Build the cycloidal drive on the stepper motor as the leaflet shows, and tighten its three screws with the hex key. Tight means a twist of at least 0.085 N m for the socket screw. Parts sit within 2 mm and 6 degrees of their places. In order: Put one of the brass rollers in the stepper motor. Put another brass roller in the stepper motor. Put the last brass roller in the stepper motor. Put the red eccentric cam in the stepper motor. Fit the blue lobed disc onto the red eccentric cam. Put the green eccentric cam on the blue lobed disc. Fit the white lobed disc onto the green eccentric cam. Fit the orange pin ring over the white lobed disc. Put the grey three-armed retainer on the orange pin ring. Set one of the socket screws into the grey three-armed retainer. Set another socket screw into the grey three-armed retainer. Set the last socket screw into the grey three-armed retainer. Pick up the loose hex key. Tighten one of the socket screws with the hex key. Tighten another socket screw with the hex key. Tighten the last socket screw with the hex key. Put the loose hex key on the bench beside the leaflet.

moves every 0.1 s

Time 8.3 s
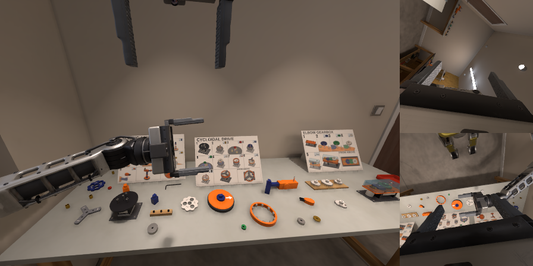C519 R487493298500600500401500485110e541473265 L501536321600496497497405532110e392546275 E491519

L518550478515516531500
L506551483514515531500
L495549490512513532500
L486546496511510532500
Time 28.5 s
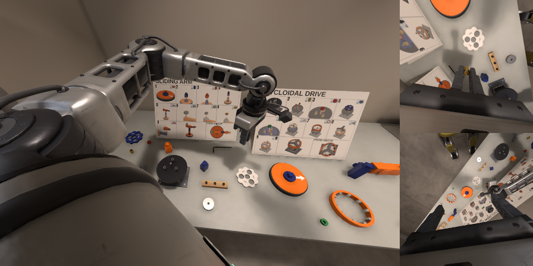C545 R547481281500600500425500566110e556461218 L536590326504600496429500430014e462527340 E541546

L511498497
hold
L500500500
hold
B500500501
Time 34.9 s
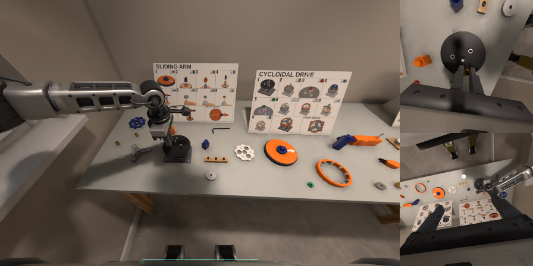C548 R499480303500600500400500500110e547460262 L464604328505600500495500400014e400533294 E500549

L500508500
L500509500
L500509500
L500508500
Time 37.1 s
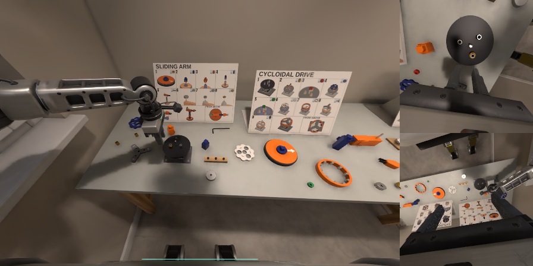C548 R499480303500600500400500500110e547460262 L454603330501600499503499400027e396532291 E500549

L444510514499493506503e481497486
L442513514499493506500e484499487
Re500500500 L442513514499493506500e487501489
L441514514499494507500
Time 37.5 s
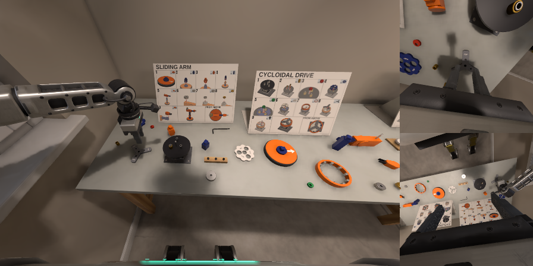C548 R499480303500600500400500500110e547459262 L428609337492600496514498401030e389532286 E500549

L442513515499494506504
L442512514500493506500
L443513514500493506500
L448513512500493506500
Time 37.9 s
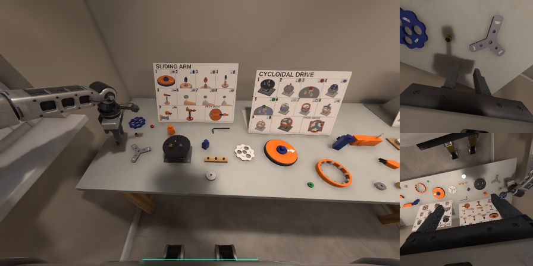C548 R499480303500600500400500500110e547460262 L406613342485599495523498403034e387534283 E500549

L457514511500494505500
L475516507500496504500
L492516503501498503503
L500510500501499502500
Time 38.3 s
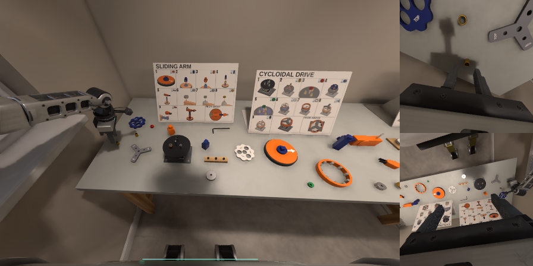C548 R499480303500600500400500500110e547460262 L394620345480598493530500404037e388538284 E500549

hold
hold
hold
hold
L500505500
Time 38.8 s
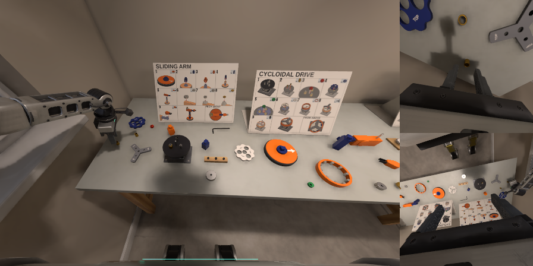C548 R499480303500600500400500500110e547460262 L394621345479598494530500405037e389538284 E500549

L500509500
L501511500
L501511501
L500511501
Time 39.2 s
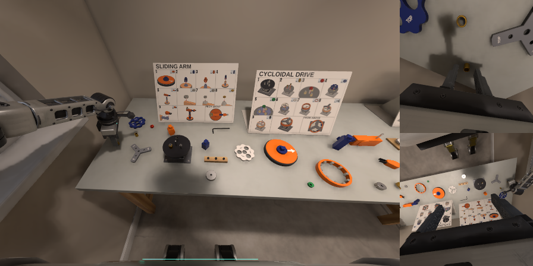C548 R499480303500600500400500500110e547460262 L394625345479598494530500405037e390540285 E500549

L500509500
L500505500
hold
hold
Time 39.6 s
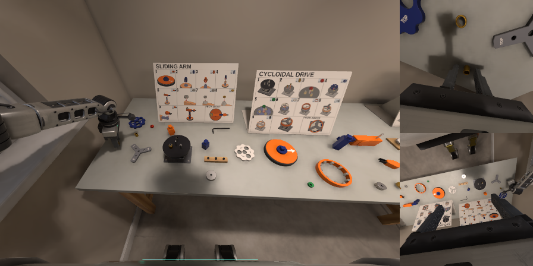C548 R499480303500600500400500500110e547460262 L394627345479598494530500405037e391542286 E500549

L501500500500501500463
hold
L500500500500500500500
hold
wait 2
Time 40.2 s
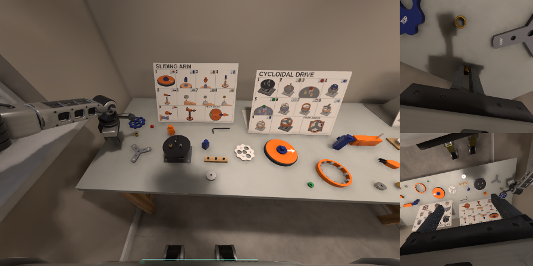C548 R499480303500600500400500500110e547460262 L394627345479598494530500404014e391542286 E500549

L500492500
L502483499
L512475497500502500500
L525471494499504499500
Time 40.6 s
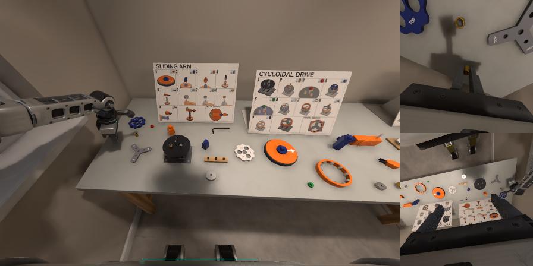C548 R499480303500600500400500500110e547460262 L396621345479598494528500404014e389538284 E500549

L540469491500507499500e497481501
L550470488500508499500
L555471487499509499500
L556472487499510499500
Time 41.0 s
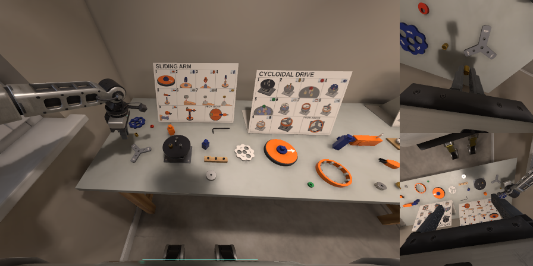C548 R499480303500600500400500500110e547460262 L416608340480598497517500401014e389531285 E500549

L557475487500513499500
L558479487500517499500
L559486487500523499500
L561492487500528499500
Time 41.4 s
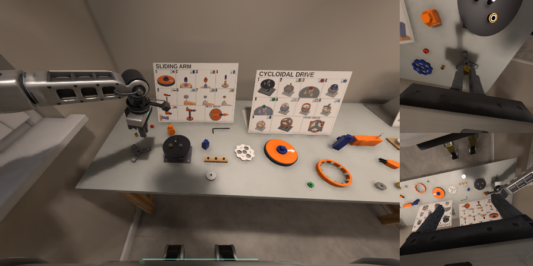C548 R499480303500600500400500500110e547460262 L438599335481598501496500400014e396527291 E500549

L562496487500532499500e531496519
L561498487500533500500e535496519
L555502488501532501500e534499516
L547507490501530501500
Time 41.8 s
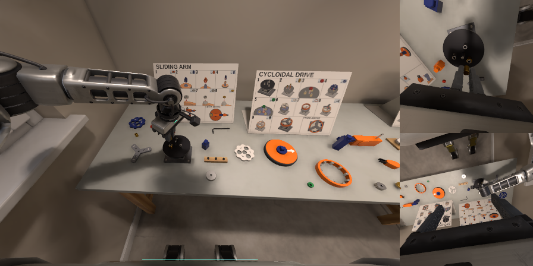C548 R499480303500600500400500500110e547460262 L468598329483598512445500417014e411527299 E500549

L528512495501523501500
L509516499501514501500
L500512500500506500500
hold
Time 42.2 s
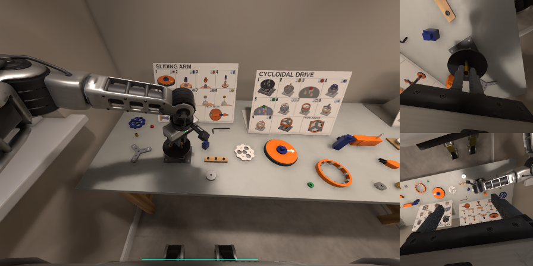C548 R499480303500600500400500500110e547460262 L475603327485598516426500432014e416529301 E500549

L500500500500500500500
hold
L500500500
L500503500
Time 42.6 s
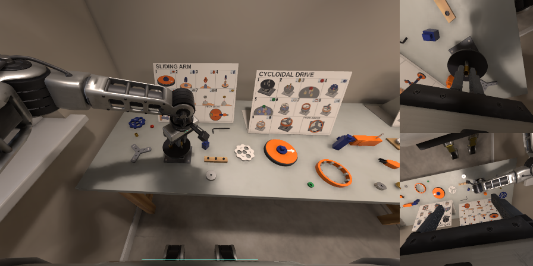C548 R499480303500600500400500500110e547460262 L475603327485598516426500433014e416529301 E500549

L500506501
L500508501
L500508500
L500509500
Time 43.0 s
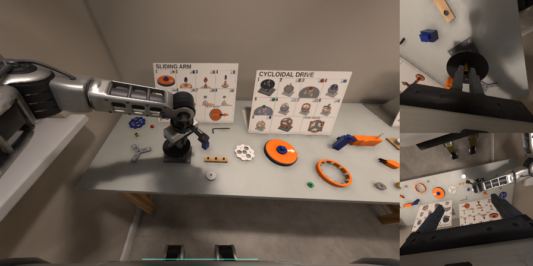C548 R499480303500600500400500500110e547460262 L475606327485598516426500432014e416531301 E500549

L500508500
L500507500
L500507500
hold
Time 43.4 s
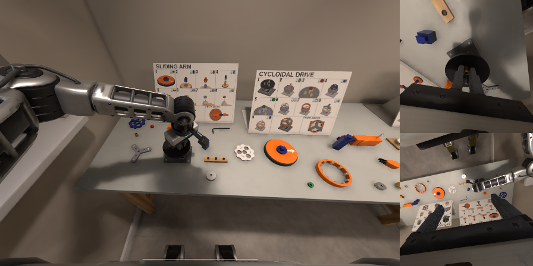C548 R499480303500600500400500500110e547460262 L475610327485598516426500432014e417533301 E500549

hold
hold
L500500500500500500510
hold
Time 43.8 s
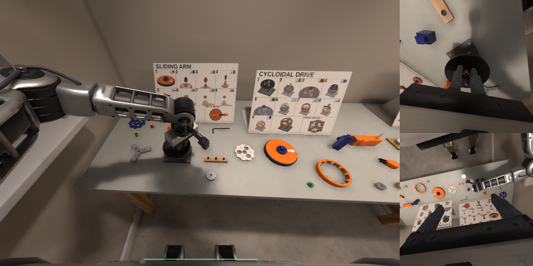C548 R499480303500600500400500500110e547460262 L475610327485598516426500432024e417533301 E500549

hold
hold
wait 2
L500494500
L500487500
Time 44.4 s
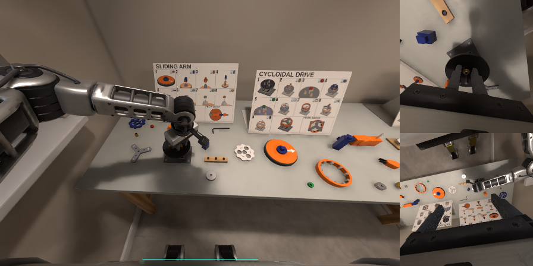C548 R499480303500600500400500500110e547460262 L475608327485598516426500432024e417532301 E500549

L499480500500499499500
L496478501500496498503
L481485510499493497500
L464495519498490496503
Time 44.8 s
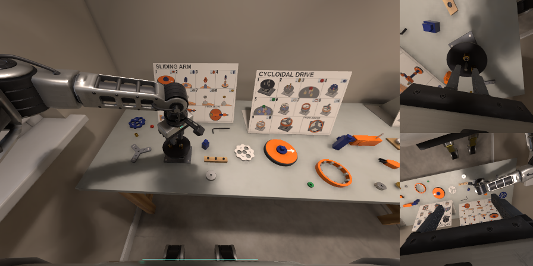C548 R499480303500600500400500500110e547460262 L469601330488598514432502427028e412528300 E500549

L452502525498488496500
L447507526498488496500
L445509527498488496500
L445509528498488496504
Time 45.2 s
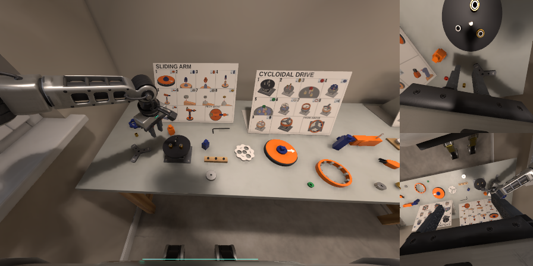C548 R499480303500600500400500500110e547460262 L446604342492599509447503416032e398530293 E500549

L445509528498488496500
L446509527498488496500
L446509527497488497500
L448511526497488497504
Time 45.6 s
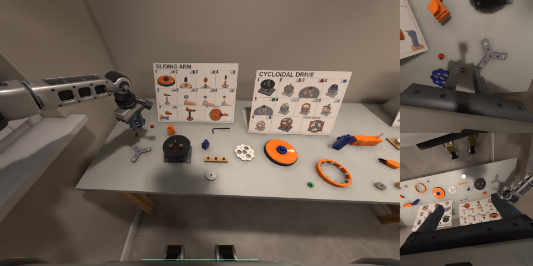C548 R499480303500600500400500500110e547460262 L422608354496600504463502407036e393533289 E500549

L461522520498488497500
L475532513498489498500
L489531506498492498500
L498522502499495499500
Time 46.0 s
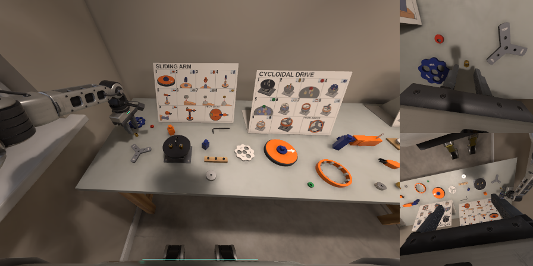C548 R499480303500600500400500500110e547460262 L413619358500600500476500403036e398541291 E500549

L501512500
hold
hold
hold
L500504500
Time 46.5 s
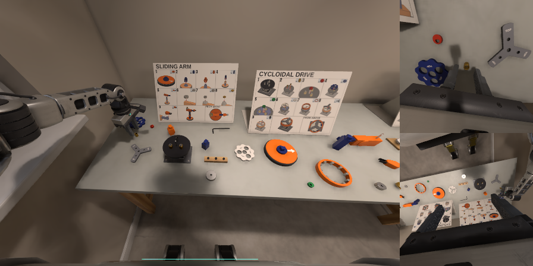C548 R499480303500600500400500500110e547460262 L413622358500600500478500402036e400542292 E500549

L500508500
L500511500
L500511500
L500510500
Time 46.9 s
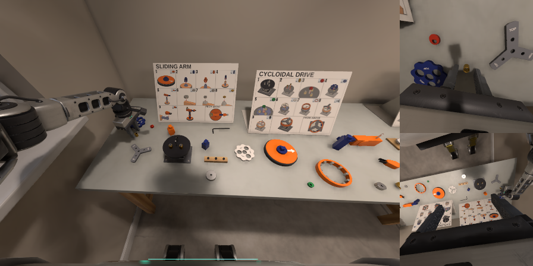C548 R499480303500600500400500500110e547460262 L413625358500600500478500402036e401545292 E500549

L500509500
hold
L500502500
hold
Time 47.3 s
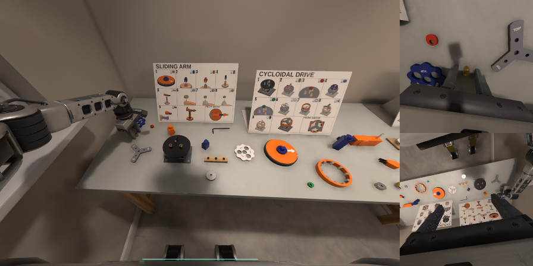C548 R499480303500600500400500500110e547460262 L413628358500600500478500402036e402546292 E500549

L500500500500499500464
hold
L500500500500500500500
hold
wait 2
